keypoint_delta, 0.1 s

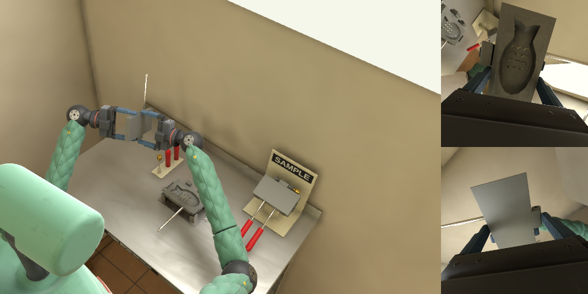R -196 1048 1080, -92 9 39, -8 92 -39, 110. L -230 1028 1063, 99 0 -16, 6 -92 39, 92. Camera 1348, 7 72 69, 100 -10 0

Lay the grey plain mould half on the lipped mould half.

R498499501 L500500500499507495501489504
